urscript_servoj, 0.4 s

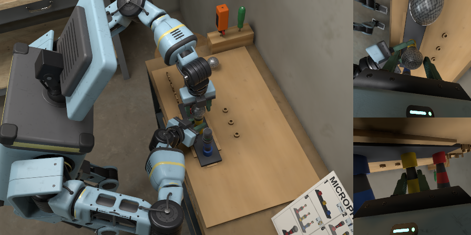R joints 111 26 -105 118 12 -52 84, 522 46 77, 67 57 -47, -65 76 -1, 27. L joints 147 12 -119 86 -58 73 162, 522 46 159, 1 0 -100, 98 17 1, 62. Torso joints 406. Base. Camera 430 -739 1291, 1 56 -83, 99 -11 -6
servoj([1.9442, 0.4565, -1.8386, 2.0594, 0.2131, -0.9038, 1.4690]) # right
rq_move(192) # right
servoj([2.5681, 0.2130, -2.0761, 1.5096, -1.0100, 1.2706, 2.8212]) # left
rq_move(111) # left
set_torso([0.406])
set_base([0.000, 0.000, 0.0000])

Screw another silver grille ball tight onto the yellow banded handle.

rq_move(215) # right
servoj([2.5656, 0.2118, -2.0769, 1.5038, -1.0048, 1.2740, 2.8309]) # left
rq_move(203) # left
